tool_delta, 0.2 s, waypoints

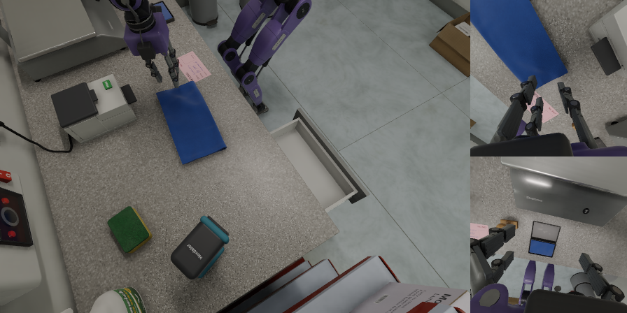R -371 469 830, 0 100 0, -49 0 87, 128. L -198 561 512, 9 100 -1, -99 9 -7, 40. Camera 1550, 0 91 41, 100 0 0

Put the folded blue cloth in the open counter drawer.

R500500500 L500497508502505549500
